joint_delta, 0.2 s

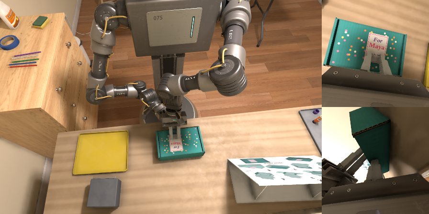R joints 26 28 -106 114 67 -24 -68, 414 -34 890, 84 51 -18, -21 0 -98, 0. L joints 92 -15 -121 104 -75 -33 32, 473 -26 918, 53 0 -85, 0 -100 0, 22. Torso joints 808. Base. Camera 793 -97 1775, -49 2 -87, 9 100 -3

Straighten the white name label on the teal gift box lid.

R504499502494496496508500 L505491500521497515527499 T502 B500500500
